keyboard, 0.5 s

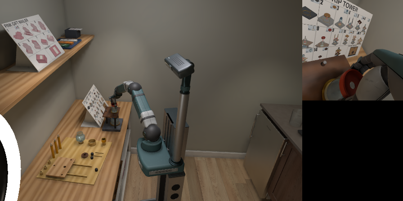R -300 1027 1817, 1 100 -1, -47 1 88, 51, tips 15 11 124, 24 77 125, 6 78 125. Base. Camera 1252, 2 47 88, 100 -4 0

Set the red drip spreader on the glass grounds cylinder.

> x18 thumb 1 23 -3 index -1 -7 -1 middle 0 -7 -2
